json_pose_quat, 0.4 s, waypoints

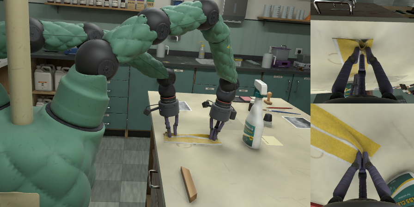R 376 -635 14, 7 12 -99, 87 -50 0, 4. L 396 -458 17, 6 -18 -98, 87 49 -3, 20. Camera -775 -280 498, 95 -8 -29, -6 -100 7
{"right": {"position": [0.376, -0.635, 0.014], "rotation": [0.035, -0.863, -0.500, -0.060], "gripper": 0.004}, "left": {"position": [0.396, -0.458, 0.017], "rotation": [0.071, 0.501, 0.861, -0.061], "gripper": 0.020}}

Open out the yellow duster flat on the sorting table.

{"right": {"gripper": 0.001}, "left": {"position": [0.392, -0.456, 0.015], "rotation": [0.093, 0.502, 0.859, -0.048], "gripper": 0.016}}
